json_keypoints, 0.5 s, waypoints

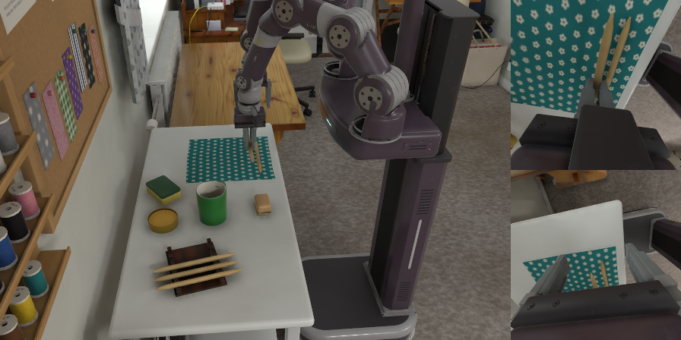R 341 -259 111, -1 0 -100, -100 1 1, 94. L 363 -86 53, 1 0 -100, -100 -4 -1, 10. Base. Camera 435 1219 833, -6 -83 -56, -100 7 -1
{"right": {"points": [341.6, -258.7, 230.6, 397.6, -259.2, 110.2, 283.6, -258.4, 111.1]}, "left": {"points": [362.1, -86.3, 173.3, 347.9, -87.1, 53.2, 378.3, -85.8, 53.4]}, "base": [0.0, 0.0, 0.000]}

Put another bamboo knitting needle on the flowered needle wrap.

{"right": {"points": [341.9, -258.2, 230.6, 397.9, -258.7, 110.1, 283.9, -258.0, 111.0]}, "left": {"points": [357.8, -97.6, 150.7, 348.6, -98.7, 30.6, 368.6, -98.9, 30.7]}, "base": [-0.2, 0.1, 0.000]}
